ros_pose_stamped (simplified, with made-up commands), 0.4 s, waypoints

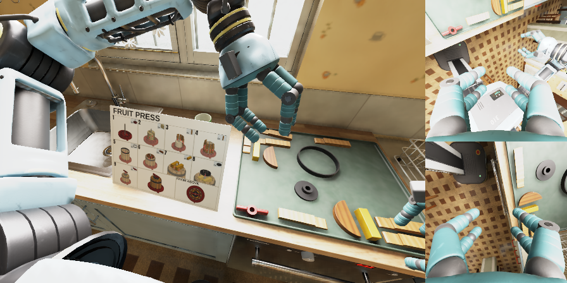R 345 -238 1179, 0 1 -100, 100 1 0, 53, tips 19 -35 131, 19 35 131, -19 35 131, -19 -35 131. L 356 45 1319, -19 -60 -78, 0 -79 61, 34, tips 19 25 131, 19 -25 131, -19 -25 131, -19 25 131. Base. Head 27 45. Camera 126 34 1494, 63 32 -71, 45 -89 0
right_pose: {position: {x: 0.3454, y: -0.2375, z: 1.1786}, orientation: {x: -0.705, y: -0.709, z: -0.003, w: 0.003}}
right_gripper: {position: 0.0533}
right_thumb: {thumb_x: 0.0186, thumb_y: -0.0349, thumb_z: 0.1307}
right_index: {index_x: 0.0186, index_y: 0.0346, index_z: 0.1306}
right_middle: {middle_x: -0.0186, middle_y: 0.0345, middle_z: 0.1307}
right_ring: {ring_x: -0.0186, ring_y: -0.0350, ring_z: 0.1310}
left_pose: {position: {x: 0.3557, y: 0.0448, z: 1.3189}, orientation: {x: 0.943, y: -0.033, z: -0.092, w: 0.319}}
left_gripper: {position: 0.0337}
left_thumb: {thumb_x: 0.0190, thumb_y: 0.0246, thumb_z: 0.1314}
left_index: {index_x: 0.0186, index_y: -0.0253, index_z: 0.1312}
left_middle: {middle_x: -0.0186, middle_y: -0.0247, middle_z: 0.1312}
left_ring: {ring_x: -0.0186, ring_y: 0.0249, ring_z: 0.1312}
base: {forward: 0.0000, left: 0.0000, turn_left: 0.000}
head: {pan: 0.465, tilt: 0.785}

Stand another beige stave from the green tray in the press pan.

right_pose: {position: {x: 0.3459, y: -0.2370, z: 1.1786}, orientation: {x: -0.705, y: -0.709, z: -0.003, w: 0.003}}
right_gripper: {position: 0.0538}
right_thumb: {thumb_x: 0.0185, thumb_y: -0.0350, thumb_z: 0.1307}
right_index: {index_x: 0.0186, index_y: 0.0349, index_z: 0.1306}
right_middle: {middle_x: -0.0186, middle_y: 0.0349, middle_z: 0.1307}
right_ring: {ring_x: -0.0186, ring_y: -0.0353, ring_z: 0.1310}
left_pose: {position: {x: 0.3562, y: 0.0453, z: 1.3187}, orientation: {x: 0.942, y: -0.033, z: -0.092, w: 0.320}}
left_gripper: {position: 0.0335}
left_middle: {middle_x: -0.0186, middle_y: -0.0248, middle_z: 0.1311}
base: {forward: 0.0073, left: -0.0354, turn_left: -0.004}
